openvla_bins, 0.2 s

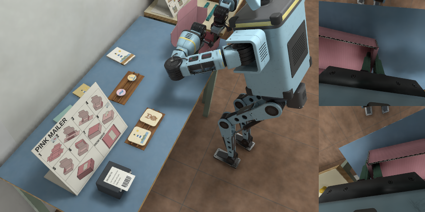R 370 -431 1918, 0 63 78, -58 64 -51, 9. L 216 -291 1786, 0 64 76, -58 62 -53, 9. Base. Camera 2041, 0 -64 -77

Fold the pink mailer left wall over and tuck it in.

128 128 128 128 128 128 11 128 131 131 128 128 128 13 128 128 128
